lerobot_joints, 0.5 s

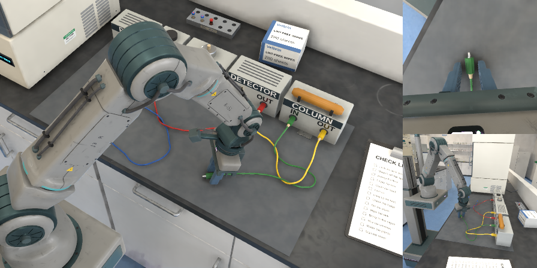R joints 37 38 9 110 -1 45 -158, 441 -199 837, -16 18 -97, 77 64 0, 28. Torso joints 505. Base. Camera -118 -475 1804, 53 30 -79, 52 -85 3
{"j1.pos": 37.1, "j2.pos": 38.3, "j3.pos": 9.0, "j4.pos": 110.3, "j5.pos": -1.2, "j6.pos": 44.9, "j7.pos": -158.4, "grip.pos": 25, "t1.pos": 504.7, "forward.pos": 0.0, "left.pos": 0.0, "turn_left.pos": 0.0}

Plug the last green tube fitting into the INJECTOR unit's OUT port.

{"j1.pos": 37.2, "j2.pos": 37.4, "j3.pos": 8.9, "j4.pos": 110.4, "j5.pos": -0.6, "j6.pos": 45.5, "j7.pos": -157.5, "grip.pos": 0, "t1.pos": 504.8, "forward.pos": 0.0, "left.pos": 0.0, "turn_left.pos": 0.0}
